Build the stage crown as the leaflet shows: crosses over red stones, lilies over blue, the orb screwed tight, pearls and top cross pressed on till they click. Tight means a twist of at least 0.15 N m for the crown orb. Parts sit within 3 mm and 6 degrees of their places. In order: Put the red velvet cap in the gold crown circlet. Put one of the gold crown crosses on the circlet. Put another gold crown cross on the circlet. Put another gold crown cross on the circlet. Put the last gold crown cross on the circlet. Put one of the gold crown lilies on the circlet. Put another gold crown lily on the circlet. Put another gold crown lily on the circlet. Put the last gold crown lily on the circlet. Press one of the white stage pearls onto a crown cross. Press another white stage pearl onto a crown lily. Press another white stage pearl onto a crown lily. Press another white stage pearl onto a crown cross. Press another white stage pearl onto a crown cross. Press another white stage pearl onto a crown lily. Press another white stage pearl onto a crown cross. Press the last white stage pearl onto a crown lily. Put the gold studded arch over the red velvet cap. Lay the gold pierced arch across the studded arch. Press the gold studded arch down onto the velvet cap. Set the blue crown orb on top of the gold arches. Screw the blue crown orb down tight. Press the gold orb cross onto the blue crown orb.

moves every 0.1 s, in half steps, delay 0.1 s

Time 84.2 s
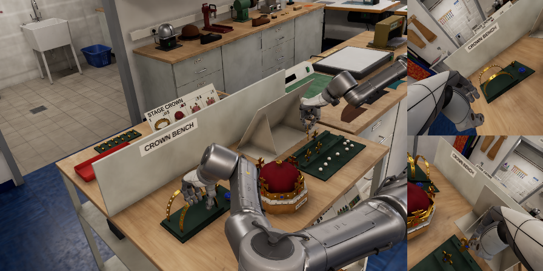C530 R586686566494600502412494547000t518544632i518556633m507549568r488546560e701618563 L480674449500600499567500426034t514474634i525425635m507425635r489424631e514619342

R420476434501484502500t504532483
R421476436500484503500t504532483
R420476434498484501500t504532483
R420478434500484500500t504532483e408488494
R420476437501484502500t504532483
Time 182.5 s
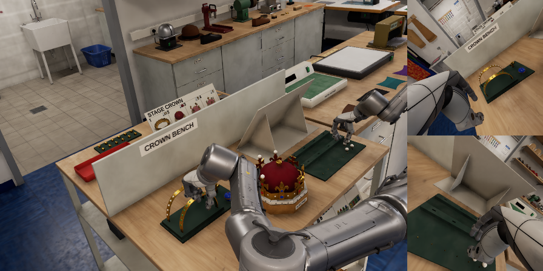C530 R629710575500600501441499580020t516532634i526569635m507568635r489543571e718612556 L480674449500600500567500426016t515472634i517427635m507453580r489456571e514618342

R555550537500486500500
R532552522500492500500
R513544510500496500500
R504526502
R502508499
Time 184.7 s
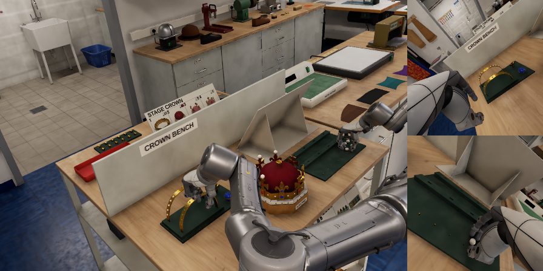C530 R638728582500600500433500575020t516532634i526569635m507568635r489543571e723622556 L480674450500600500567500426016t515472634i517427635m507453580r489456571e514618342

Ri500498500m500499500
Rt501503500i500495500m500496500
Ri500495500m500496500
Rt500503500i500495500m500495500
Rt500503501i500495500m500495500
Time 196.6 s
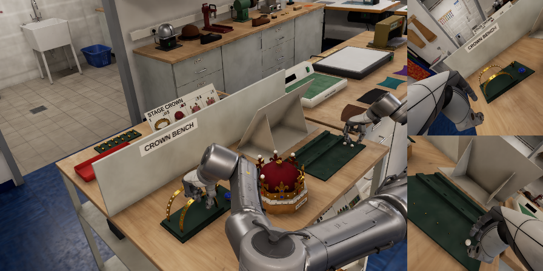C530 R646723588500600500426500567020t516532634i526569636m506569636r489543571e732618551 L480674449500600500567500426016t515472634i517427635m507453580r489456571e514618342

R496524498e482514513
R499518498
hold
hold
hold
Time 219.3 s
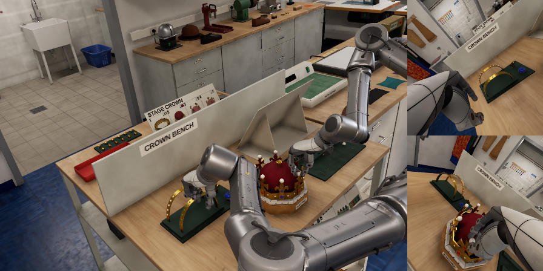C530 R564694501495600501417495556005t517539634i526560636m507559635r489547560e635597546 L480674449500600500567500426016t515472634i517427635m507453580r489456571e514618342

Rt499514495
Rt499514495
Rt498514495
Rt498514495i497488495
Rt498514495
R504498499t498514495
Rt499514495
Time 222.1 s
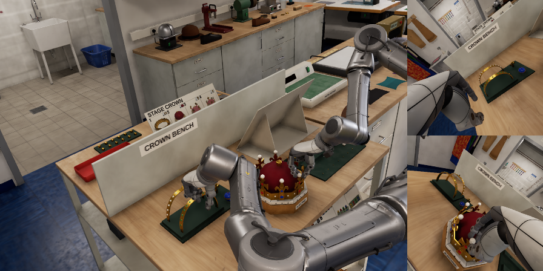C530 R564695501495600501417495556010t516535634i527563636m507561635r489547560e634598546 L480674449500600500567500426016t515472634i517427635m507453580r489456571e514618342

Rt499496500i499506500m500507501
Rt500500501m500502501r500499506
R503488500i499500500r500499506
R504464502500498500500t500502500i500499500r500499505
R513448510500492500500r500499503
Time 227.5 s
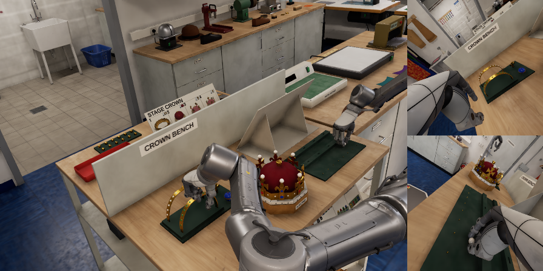C530 R638728594500600500413500451008t516536635i526563636m507557636r489544571e708627562 L480674449500600500567500426016t515472634i517427635m507453580r489456571e514619342

Rt501513496i499493498m499497497r500500497
Rt501512497r500500497
Rt501510497r500500497
Rt500509497i498491497m500499500r500500497
Rt500510497i498490497r500500497
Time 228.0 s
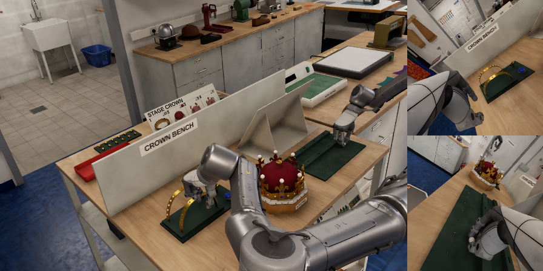C530 R638728594500600500413500451003t517539634i526564636m506555633r489544567e708627562 L480674450500600500567500426016t515472634i517427635m507453580r489456571e514619342

Rt500510497r500500497
Rt500511497m500499500r500501497
R500484497t500512497r500501497
R498460494500502500500t500512496i498490496r500501497
R485446479500508500500t500513496i497488496m500498500r500501498
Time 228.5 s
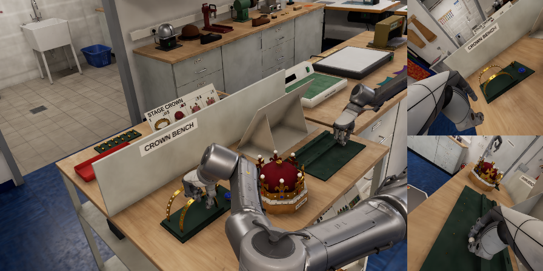C530 R637726594500600500413500452003t517540634i527563636m506554633r489545562e709626562 L480674450500600500567500426016t515472634i517427635m507453580r489456571e514619342

R464448452498518501500t500513496
R447454432500524503500t500514495r500501499
R439460423500526503500t501515495i497487495m500498499
R434464420498526501500t501515495i497486495
R434466420498524501500t500515495
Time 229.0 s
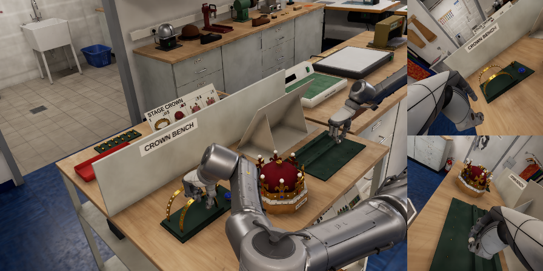C530 R625713578499600500405499469001t517540634i526563636m506553633r489546560e713616559 L480674449500600500567500426016t515472634i517427635m507453580r489456571e514619342

R434466420500524503500t500515494
R435466418500526503500t500515495
R434466417498526504500t500515495
R434466417497524503500t500515495
R435466418498524501500t500515495
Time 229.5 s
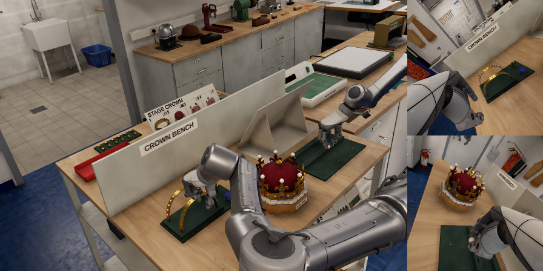C530 R607705556497600499400497493001t517540634i526563636m506552633r489546560e703603559 L480674449500600500567500426016t515472634i517427635m507453580r489456571e514619342

R434466420501526502500t500515495
R435464418500526503500t500515495e399442481
R435464418500526503500t500515495m500500501e407458480
R437466420501526502500t500515495e411472482
R437468420501524502500t500515495e415486483
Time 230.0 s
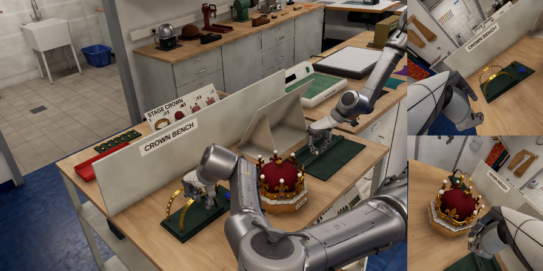C530 R588695534496600499402496518001t517541634i526563636m506552634r489546560e677586554 L480674449500600500567500426016t515472634i517427635m507453580r489456571e514618342

R439470423500524503500t499515495i497485495m500500499e423498487
R445472429500522503500t499515495e425500483
R457484447500516503500t499514495
R477504473501510502500t499515495
R491514492t499515495
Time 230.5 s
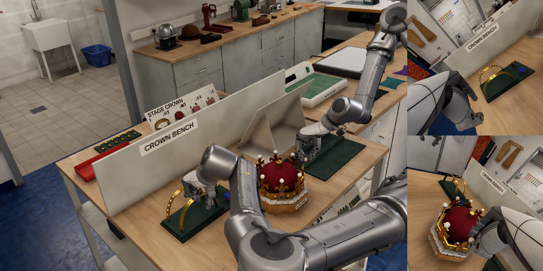C530 R574690516495600500407496537001t517541634i526563637m506553633r489546560e656583548 L480674449500600500567500426016t515472634i517427635m507453580r489456571e514619342

R500508500498500501500t499515495
Rt499515495
R503498500t499515495m500500501
Rt499514495
R501502502t499514494
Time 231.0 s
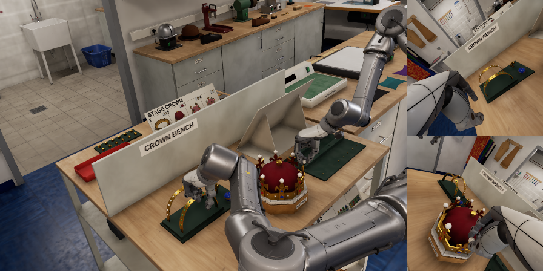C530 R573691516495600500408495538001t517541634i526563637m506553634r489546560e653585549 L480674449500600500567500426016t515472634i517427635m507453580r489456571e514618342

R501504504t499514495
R501506507t499514495
R501506504t499514495
R501504502t499515495
R501502502t499515495
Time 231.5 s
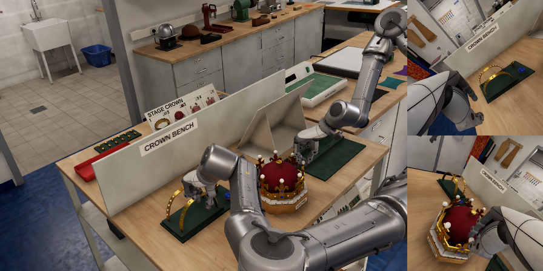C530 R572693517495600500408495538001t517540634i526563637m506552634r489546560e653587549 L480674449500600500567500426016t515472634i517427635m507453580r489456571e514619342

R501502502t499514495
R503504500t498514495i497485494
Rt498514495
Rt498515495
Rt498515495i496486495
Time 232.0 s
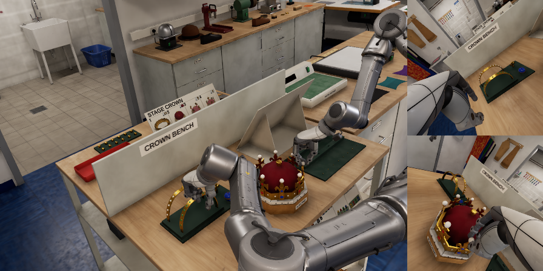C530 R572694518495600500408495538001t517540634i527562636m506552634r489546560e653588550 L480674449500600500567500426016t515472634i517427635m507453580r489456571e514618342

Rt498515495
Rt498515495m500501500
Rt498514495
Rt498514495
R506500500t498514495
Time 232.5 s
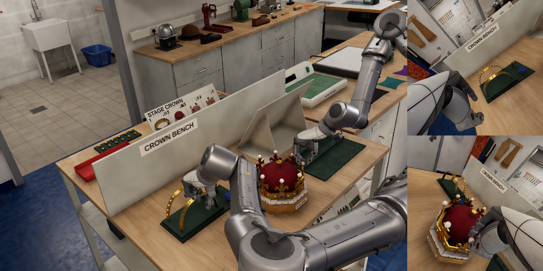C530 R572694518495600500408495538001t517540634i527563637m506553634r489546560e653588550 L480674449500600500567500426016t515472634i517427635m507453580r489456571e514618342

Rt498514495
Rt498514495
R503498500t498514495i496485494
Rt498514495
Rt498514495
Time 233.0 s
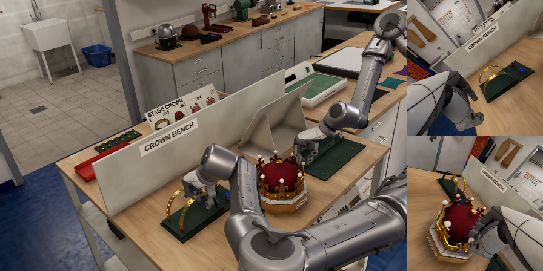C530 R572694518495600500408495538001t517540634i526563637m506553634r489546560e653588550 L480674449500600500567500426016t515472634i517427635m507453580r489456571e514618342

R503502500t498514495i497485494
R503504500t498514495
R504506499t498514495
R504508499t498515495
Rt498515495i497486495m501502501
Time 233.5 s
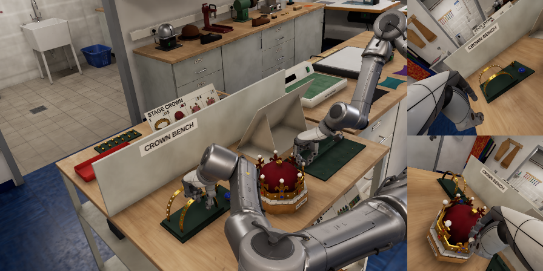C530 R572695518495600500408495538001t517540634i526563636m506553633r489546560e653589550 L480674449500600500567500426016t515472634i517427635m507453580r489456571e514618342

Rt497515495
Rt497515495
Rt497514495
Rt498511497i497489496m500501501
R503504500t499504499i499496499
R503502500t500499500i500501500m500501500
hold
Rt500499500m500502500
Rt500499500i500500499
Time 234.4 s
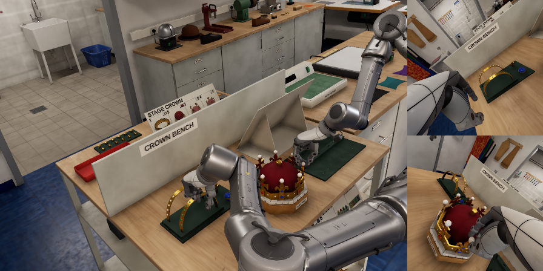C530 R572695518495600500408495538004t517538634i527565637m507553633r489546560e653589551 L480674449500600500567500426016t515472634i517427635m507453580r489456571e514619342

Rt500497500i500503500m500505501
Rt499493499i499506499m501512501r500499503
Rt499494500m500517502r500498506
Rt500497500i499502499m500510501r500497507
Ri500499500m500503501r500499506
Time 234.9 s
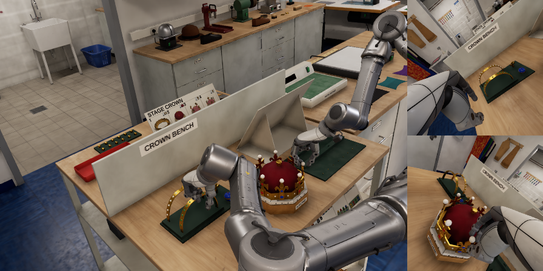C530 R572696518495600500408495538019t516532634i526570636m507566634r489545563e652589551 L480674449500600500567500426016t515472634i517427635m507453580r489456571e514618342

Rt500501500i500498500m500499500r500500505
hold
Rr500500502
hold
R503490500 L503490503t500499500i500501500
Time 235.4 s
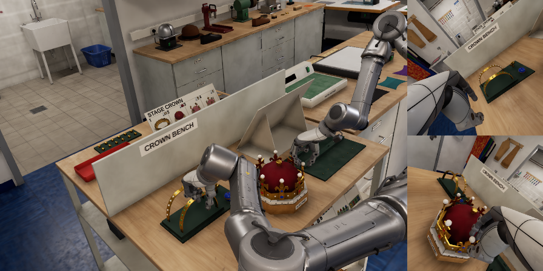C530 R572695518495600500408495538020t516532634i526569636m507569635r489544571e652589551 L480674449500600500567500426016t515472634i517427635m507453580r489456571e514618342

R504466502500502500500 L499474508t501495501i500505501
R515448511500504500500e526450481 L494472524t501492501i500508501
R536448535500510500500e557458493 L485492550501500502500t500498500i500502500
R555458561500514497500e589484511 L477518572t501491498i501508498m500500498r500500498
R566472577500516497500e607510524 L474532583t500498500i500503500m499500500r500501500
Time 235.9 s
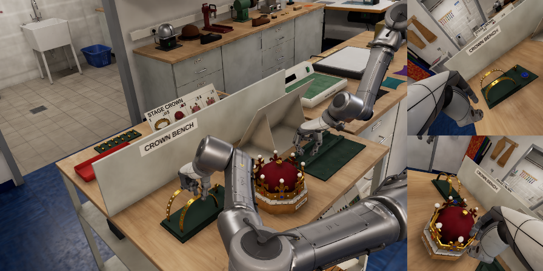C530 R577685523495600500410495543020t516533634i526569636m507569635r489544571e660581549 L476671457500600500567500426008t516467634i517433636m507453580r489456571e510622348

R570478582499516498500e616528527 L473534586501500502500t500499500i500502500m499500500r500500501
R573480579500516497500e616536522 L472536584503500503500t500495499i501507498m500500499r500500499
R573480579500516497500e608532510 L471536580t500499500i500499500m501500500r500499500
R572480578500516497500e602526499 L471536580t500497499i500503499
R572480578500516497500e596522492 L471536580503500503500t499502501i499496501m500500501r500500501
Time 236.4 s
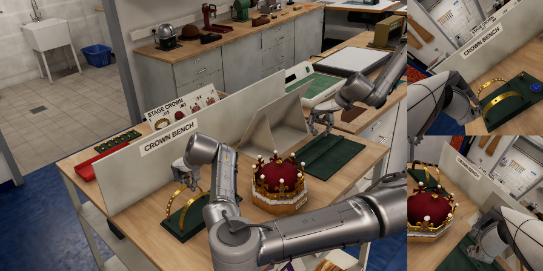C530 R596680546497600500417497556020t516533634i526569636m507569635r489544571e692588555 L468681480500600501567500426000t517461634i517438635m507453579r489456571e501638370

R572482581500518497500e586522487 L471536583
R572480581500518497500e581522484 L473536579
R570480579500516497500e574522482 L476530570501500504500
R568480576500516497500 L480526554
R564480569502516499500 L489524533504500505500
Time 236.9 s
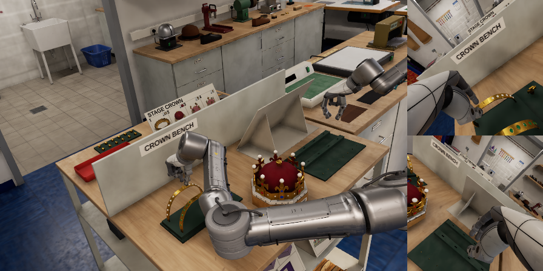C530 R615675568499600499427500568020t516533634i526569636m507569635r489544571e718594550 L460691501499600501566501425002t516463634i517436635m507453580r489456571e500647393

R552484555502512499500 L495520515
R535498538500508497500 L497510503
R518506521500506497500
R507504508
R502500499
